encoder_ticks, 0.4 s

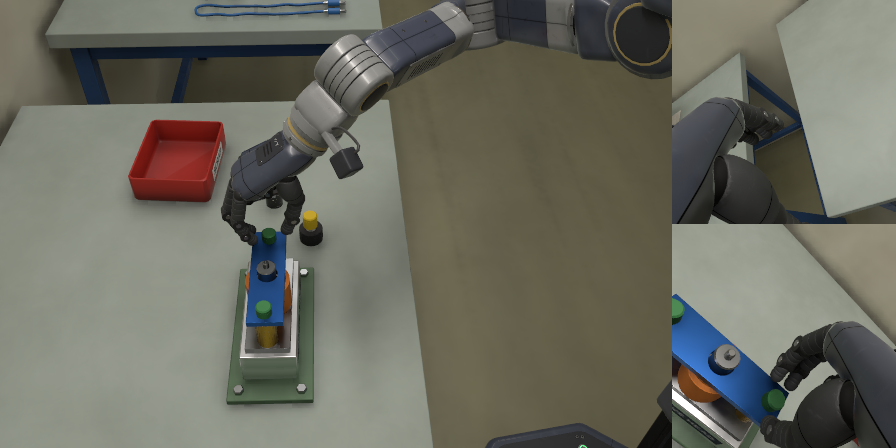R joints 62 68 -86 104 45 -70 42, 524 -247 144, 0 0 -100, 100 1 0, 30, tips 15 24 124, 24 69 125, 6 70 125, -10 42 59, -22 41 54. L joints 69 61 -48 123 59 -107 25, 413 302 276, 0 0 -100, -100 0 0, 96, tips 15 12 123, 21 -106 124, 4 -106 125, -13 -107 122, -28 -104 102. Torso joints 613. Base. Camera 540 358 760, -12 -69 -71, -98 18 -1
2754,2820,1069,3232,2563,1248,2521,30,15,24,124,24,69,125,6,70,125,-10,42,59,-22,41,54,2835,2742,1501,3446,2717,831,2338,96,15,12,123,21,-106,124,4,-106,125,-13,-107,122,-28,-104,102,613,0,0,2048

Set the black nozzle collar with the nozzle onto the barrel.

2757,2837,1091,3241,2586,1228,2516,33,15,21,124,24,72,125,6,73,125,-10,41,64,-21,40,59,2836,2742,1502,3446,2718,831,2338,96,15,12,123,21,-106,124,4,-106,125,-13,-107,122,-28,-104,102,613,0,0,2048
